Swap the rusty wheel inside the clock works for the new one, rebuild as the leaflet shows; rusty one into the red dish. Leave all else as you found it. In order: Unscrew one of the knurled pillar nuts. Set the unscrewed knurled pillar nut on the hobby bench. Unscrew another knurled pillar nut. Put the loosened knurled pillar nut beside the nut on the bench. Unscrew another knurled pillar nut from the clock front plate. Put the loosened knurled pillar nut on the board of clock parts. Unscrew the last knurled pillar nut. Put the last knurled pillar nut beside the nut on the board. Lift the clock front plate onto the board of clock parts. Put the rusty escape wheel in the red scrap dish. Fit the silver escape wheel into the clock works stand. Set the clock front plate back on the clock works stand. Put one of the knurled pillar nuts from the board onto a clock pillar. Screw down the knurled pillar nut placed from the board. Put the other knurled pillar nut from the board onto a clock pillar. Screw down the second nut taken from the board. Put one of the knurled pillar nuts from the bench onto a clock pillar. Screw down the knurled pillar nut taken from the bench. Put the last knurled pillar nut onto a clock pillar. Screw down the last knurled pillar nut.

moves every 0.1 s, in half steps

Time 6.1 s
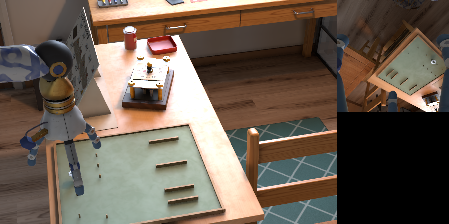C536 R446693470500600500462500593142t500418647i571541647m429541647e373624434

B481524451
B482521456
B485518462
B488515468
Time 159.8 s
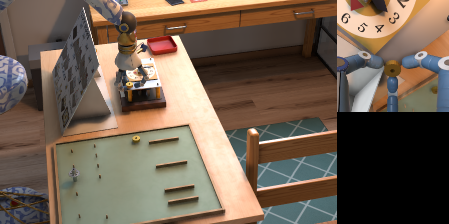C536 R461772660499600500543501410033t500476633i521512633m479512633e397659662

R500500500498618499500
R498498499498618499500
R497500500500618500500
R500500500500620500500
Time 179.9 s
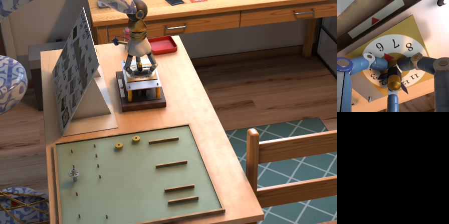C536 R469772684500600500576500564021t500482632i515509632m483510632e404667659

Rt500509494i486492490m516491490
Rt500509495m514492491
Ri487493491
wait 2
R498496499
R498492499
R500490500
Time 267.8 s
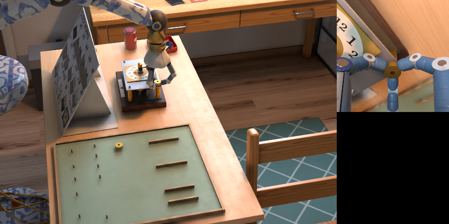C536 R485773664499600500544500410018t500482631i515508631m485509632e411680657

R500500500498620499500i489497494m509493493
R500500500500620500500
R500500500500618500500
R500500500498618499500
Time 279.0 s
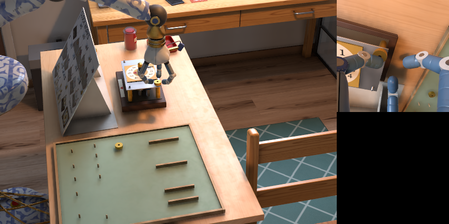C536 R486765656500600500499500400035t500475633i522513633m478513633e409675656

R497500395500424500500
R489506396500424500500
R479510401500424500500
R467516406500422500500
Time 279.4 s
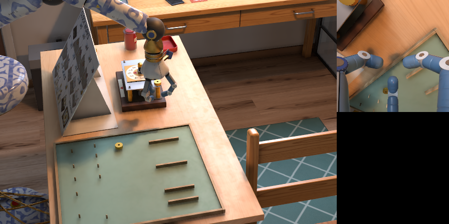C536 R484766634501600500554500416035t500475633i522513633m478513633e409672642

R456520410499422502500
R446524412499422502500
R438526419500422500500
R431528426500422500500
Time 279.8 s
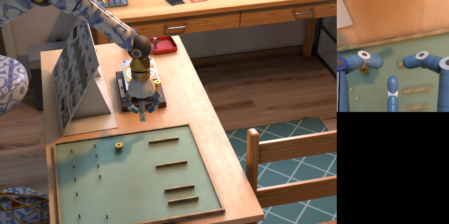C536 R473772615501600500591499460035t500475633i522513633m478513633e405666629

R428530434499424502500
R426534442499424502500
R432536453500426500500
R453536468500438500500
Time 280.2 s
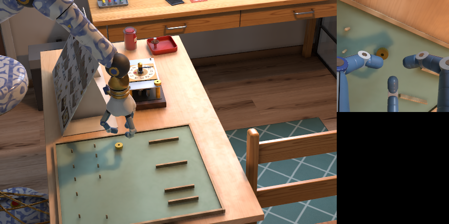C536 R458779602501600500599499515035t500475633i522513633m478513633e399661617

R475534484499456502500
R490522494500476503500
hold
R500500500500500500500
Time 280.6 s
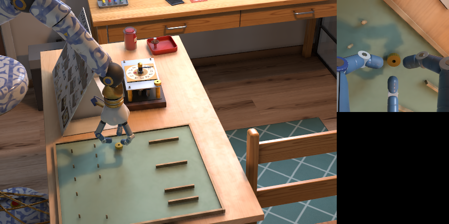C536 R454784600500600500593500536035t500475633i522513633m478513633e399663613

hold
R500500500
R500502500
R502514501
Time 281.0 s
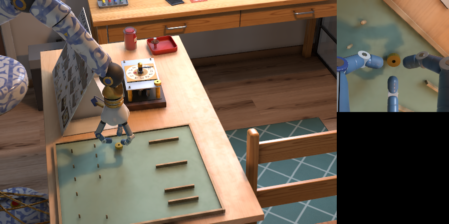C536 R455784600500600500593500536035t500475633i522513633m478513633e399663613

R502526501
R502530501
R500528500
R500522500
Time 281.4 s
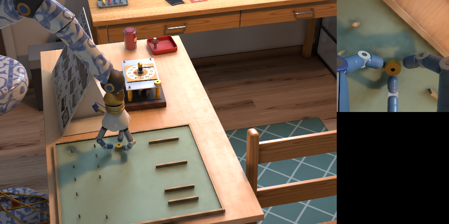C536 R455790600500600500593500536035t500475633i522513633m478513633e401667612

R500514500
hold
hold
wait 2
Rt500504500i497498500m503498500
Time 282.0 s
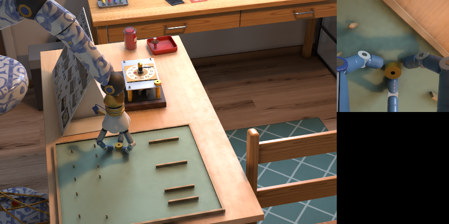C536 R455792600500600500593500536035t500475633i522513633m478513633e402668612

Rt500506500i496497500m505497500
hold
Rt500504500i496498500m505497500
Rt500503500i496498500m505497500
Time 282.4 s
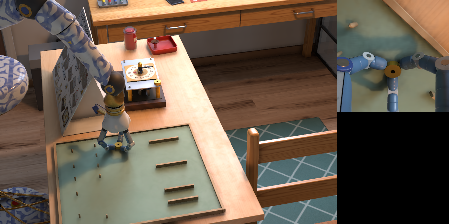C536 R455792600500600500593500536023t500481633i518510633m483510633e402668612

Rt500503500i496498500m505497499
Rt500499500i499500500m501499499
Rt500501498i496498497m504497496
Rt500504496i493496495m508495494
Rt500506496i491495494m510495494
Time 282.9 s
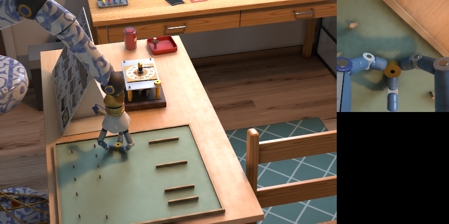C536 R455792600500600500593500536020t500482632i516509632m485508632e402668612

R500496500
R500482500500496500500m508496495
R503466505500482500500t500504497i494497496m506496496
R519450521500448500500t500503498i496497497m505497497
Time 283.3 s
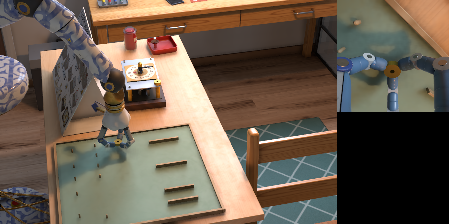C536 R455788600500600500591500541019t500482632i515509632m486508632e401666612

R538438542500416500500
R549440560500402500500t500504498i495497497
R551446572500398500500t500505498i493497496m506496496
R547454584500398500500t500506497i492496495m507495495
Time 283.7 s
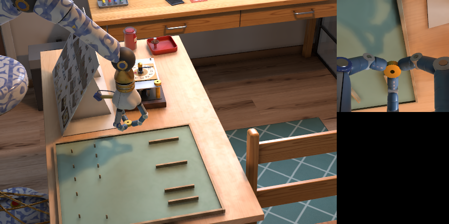C536 R464775613501600500544500590019t500482632i516508632m486508632e400663614

R537460592500400500500
R525462600500400500500
R511466604500400500500i493496496
R493472604500400500500
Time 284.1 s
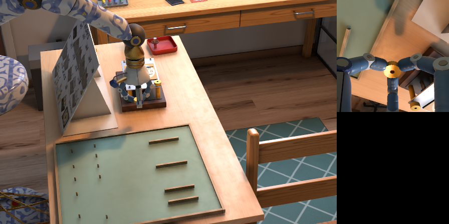C536 R470767634500600500470500595019t500482632i515508631m486508632e401663619

R477478601500400500500
R465486597500400500500
R463496587500400500500
R468506562502400501500e502506494
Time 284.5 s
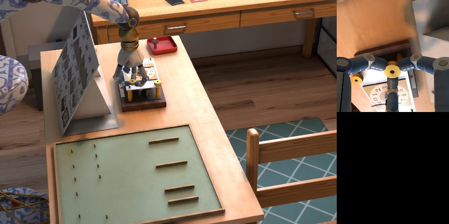C536 R464764655501600500413501549019t500482632i515508631m486508632e401660624

R478512539502410501500e506516484
R489510517502446501500
hold
Rt500504498i495496497m506496497
